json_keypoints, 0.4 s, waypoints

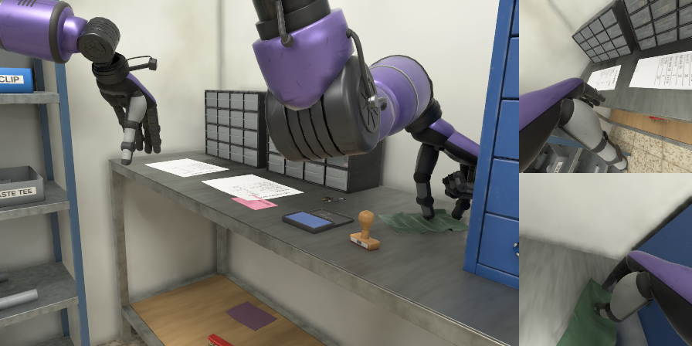R 637 -853 910, 0 1 -100, 21 -98 -1, 25, tips 26 46 218, 28 118 220, 10 76 130, -17 70 116, -37 68 104. L 764 -25 1008, 0 0 -100, -100 0 0, 168, tips 26 19 216, 37 -182 218, 7 -183 219, -22 -184 213, -49 -181 180. Camera -349 -502 1207, 97 11 -22, 11 -99 1
{"right": {"points": [636.5, -853.9, 1029.8, 632.0, -831.0, 910.0, 641.3, -874.9, 909.7], "thumb": [26.2, 45.9, 217.6], "index": [27.7, 118.2, 219.8], "middle": [10.0, 75.7, 130.0], "ring": [-17.2, 70.5, 115.9], "little": [-37.4, 68.2, 104.4]}, "left": {"points": [764.2, -24.9, 1128.4, 670.1, -25.1, 1008.4, 858.1, -25.0, 1008.3], "thumb": [26.4, 18.6, 216.2], "index": [36.8, -182.5, 218.3], "middle": [7.0, -183.1, 219.2], "ring": [-21.9, -183.9, 212.8], "little": [-49.0, -180.8, 180.0]}}

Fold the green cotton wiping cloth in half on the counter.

{"right": {"points": [635.9, -854.1, 1023.8, 631.4, -831.3, 904.0, 640.7, -875.1, 903.7], "thumb": [26.4, 45.8, 217.7], "index": [27.4, 117.5, 219.7], "middle": [10.3, 76.3, 129.7], "ring": [-17.3, 70.5, 116.0], "little": [-36.9, 68.2, 104.5]}, "left": {"points": [764.2, -24.9, 1128.3, 670.3, -25.0, 1008.2, 858.3, -24.9, 1008.3]}}
